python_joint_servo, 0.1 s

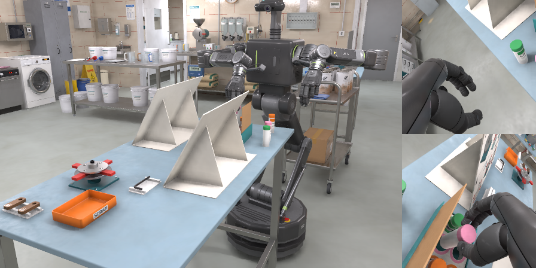R joints 88 2 -86 78 -126 74 -118, 527 126 1018, 0 0 -100, 95 31 0, 23, tips 15 29 124, 24 66 125, 6 67 125, -10 43 56, -22 41 51. L joints 130 91 -121 128 66 -71 50, 387 387 1051, 0 0 -100, -99 -16 0, 31, tips 15 -24 124, 24 -70 125, 6 -69 125, -10 -40 66, -21 -39 60. Torso joints 333. Base. Camera 1825 1023 1380, -72 -62 -30, -65 76 -1
right.servo_j([1.539, 0.028, -1.506, 1.368, -2.192, 1.295, -2.061])
right.gripper.move(0.023)
right.move_thumb(0.015, 0.029, 0.124)
right.move_index(0.024, 0.066, 0.125)
right.move_middle(0.006, 0.067, 0.125)
right.move_ring(-0.010, 0.043, 0.056)
right.move_little(-0.022, 0.041, 0.051)
left.servo_j([2.263, 1.586, -2.116, 2.239, 1.160, -1.242, 0.872])
left.gripper.move(0.031)
left.move_thumb(0.015, -0.024, 0.124)
left.move_index(0.024, -0.070, 0.125)
left.move_middle(0.006, -0.069, 0.125)
left.move_ring(-0.010, -0.040, 0.066)
left.move_little(-0.021, -0.039, 0.060)
torso.move(0.333)
base.move(0.000, 0.000, 0.000)

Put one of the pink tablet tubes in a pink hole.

right.servo_j([1.530, 0.031, -1.511, 1.373, -2.203, 1.286, -2.053])
right.gripper.move(0.008)
right.move_thumb(0.017, 0.053, 0.116)
right.move_index(0.022, 0.055, 0.122)
right.move_middle(0.006, 0.054, 0.120)
right.move_ring(-0.011, 0.042, 0.056)
right.move_little(-0.021, 0.041, 0.051)
left.gripper.move(0.030)
left.move_thumb(0.016, -0.023, 0.124)
left.move_index(0.023, -0.070, 0.125)
left.move_ring(-0.010, -0.041, 0.065)
